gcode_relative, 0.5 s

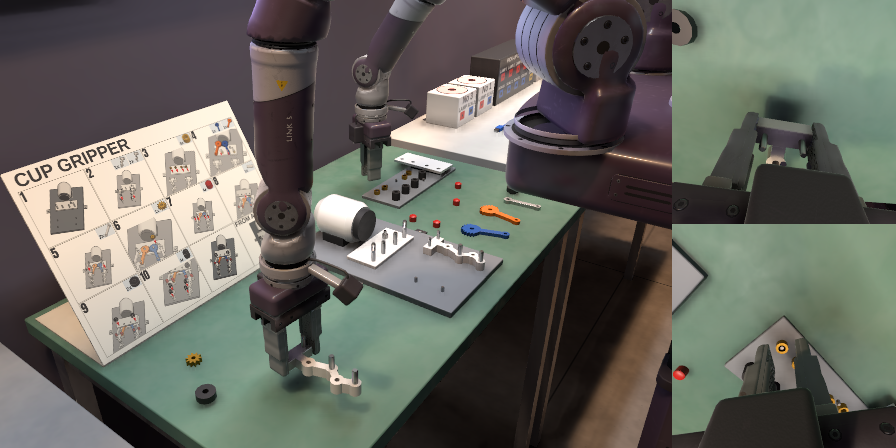R 548 -132 61, 0 0 -100, 86 -50 0, 22. L 298 412 51, -1 0 -100, -10 -99 0, 47. Base. Camera -127 858 571, 54 -69 -47, -79 -61 -2

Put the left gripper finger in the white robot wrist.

T2 G91 G1 X5.4 Y-115.2 Z6.6 A0.0 B0.0 C2.0 S37.1
